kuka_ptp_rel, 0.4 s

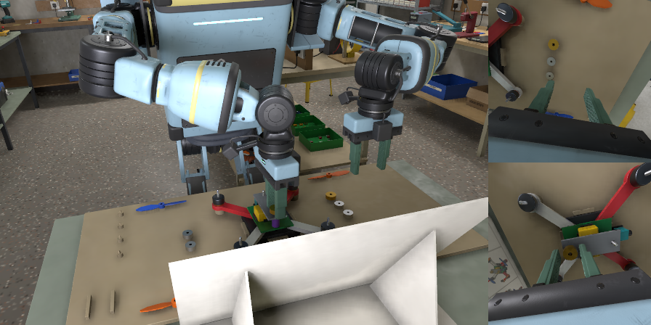R joints 107 10 -103 81 -91 76 159, 498 -3 85, 0 0 -100, -100 -5 0, 34. L joints 91 47 -77 110 77 -93 61, 459 222 119, 0 0 -100, -1 100 0, 54. Torso joints 456. Base. Camera 1126 -220 525, -87 21 -45, 26 96 -4

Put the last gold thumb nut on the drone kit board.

R: PTP_REL {A1 -0.07, A2 0.33, A3 0.28, A4 0.30, A5 -0.09, A6 0.18, A7 -28.96}
R: GRIP(13.1)
